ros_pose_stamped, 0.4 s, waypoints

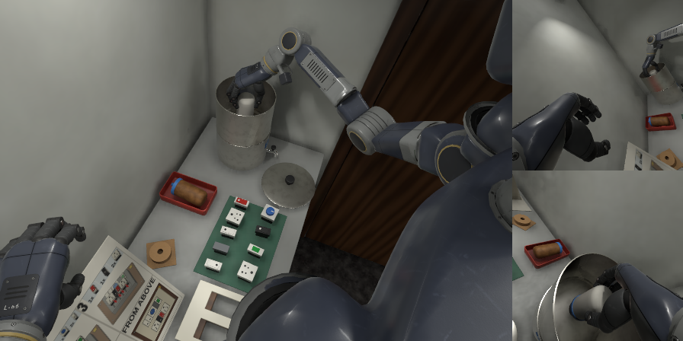R 642 -213 959, 0 1 -100, 62 79 1, 43, tips 15 17 124, 21 73 126, 4 77 125, -12 70 121, -28 71 109. L 355 341 1184, 44 -25 -86, -75 43 -51, 43, tips 15 -18 124, 21 -76 125, 4 -76 125, -13 -77 122, -27 -79 110. Base. Camera 100 284 1638, 40 -43 -81, -64 -76 9
right_pose: {position: {x: 0.6415, y: -0.2126, z: 0.9585}, orientation: {x: -0.326, y: -0.945, z: -0.004, w: 0.000}}
right_gripper: {position: 0.0431}
right_thumb: {thumb_x: 0.0149, thumb_y: 0.0168, thumb_z: 0.1245}
right_index: {index_x: 0.0210, index_y: 0.0732, index_z: 0.1256}
right_middle: {middle_x: 0.0040, middle_y: 0.0766, middle_z: 0.1251}
right_ring: {ring_x: -0.0124, ring_y: 0.0695, ring_z: 0.1215}
right_little: {little_x: -0.0276, little_y: 0.0710, little_z: 0.1092}
left_pose: {position: {x: 0.3553, y: 0.3413, z: 1.1836}, orientation: {x: -0.481, y: 0.836, z: -0.227, w: 0.132}}
left_gripper: {position: 0.0432}
left_thumb: {thumb_x: 0.0149, thumb_y: -0.0177, thumb_z: 0.1244}
left_index: {index_x: 0.0207, index_y: -0.0756, index_z: 0.1253}
left_middle: {middle_x: 0.0043, middle_y: -0.0761, middle_z: 0.1254}
left_ring: {ring_x: -0.0125, ring_y: -0.0771, ring_z: 0.1215}
left_little: {little_x: -0.0272, little_y: -0.0793, little_z: 0.1095}
base: {forward: 0.0000, left: 0.0000, turn_left: 0.000}

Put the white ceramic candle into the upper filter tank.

right_pose: {position: {x: 0.6415, y: -0.2126, z: 0.9525}, orientation: {x: -0.332, y: -0.943, z: -0.002, w: 0.002}}
right_gripper: {position: 0.0284}
right_thumb: {thumb_x: 0.0168, thumb_y: 0.0557, thumb_z: 0.1115}
right_index: {index_x: 0.0200, index_y: 0.0522, index_z: 0.1202}
right_middle: {middle_x: 0.0052, middle_y: 0.0628, middle_z: 0.1211}
right_ring: {ring_x: -0.0119, ring_y: 0.0641, ring_z: 0.1205}
right_little: {little_x: -0.0276, little_y: 0.0709, little_z: 0.1092}
left_pose: {position: {x: 0.3553, y: 0.3414, z: 1.1835}, orientation: {x: -0.481, y: 0.836, z: -0.227, w: 0.132}}
left_thumb: {thumb_x: 0.0150, thumb_y: -0.0178, thumb_z: 0.1244}
left_index: {index_x: 0.0207, index_y: -0.0757, index_z: 0.1253}
left_middle: {middle_x: 0.0043, middle_y: -0.0763, middle_z: 0.1255}
left_ring: {ring_x: -0.0125, ring_y: -0.0769, ring_z: 0.1215}
left_little: {little_x: -0.0272, little_y: -0.0791, little_z: 0.1096}
base: {forward: 0.0001, left: -0.0001, turn_left: 0.000}
